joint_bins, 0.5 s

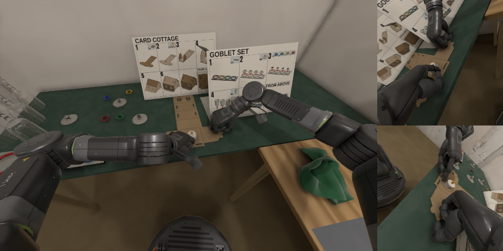R joints 87 36 -82 80 113 -70 -66, 526 -109 -4, 0 0 -100, -22 98 0, 6, tips 16 17 106, 20 33 78, 6 44 75, -10 40 66, -21 39 59. L joints 75 35 -79 132 37 -87 69, 409 42 10, 1 -1 -100, -92 38 -1, 0, tips 33 -78 94, 29 -110 122, 5 -40 64, -9 -37 59, -22 -38 55. Torso joints 177. Base. Head 3 40. Camera 163 4 474, 64 4 -77, 5 -100 -1

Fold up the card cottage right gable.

128 127 128 129 127 129 130 15 128 128 128 128 128 128 128 128 128 128 128 128 128 128 128 128 128 128 128 128 128 128 0 128 128 128 128 130 128 128 128 128 128 128 128 128 128 128 128 128 128 128 128 128
